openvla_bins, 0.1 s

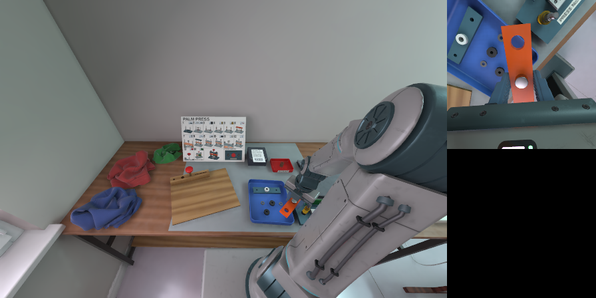R 300 228 640, 0 74 67, 66 50 -56, 36. Base. Head 0 42. Camera 1554, 0 -74 -67

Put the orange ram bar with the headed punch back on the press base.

136 124 126 128 137 135 60 128 128 128 128 128
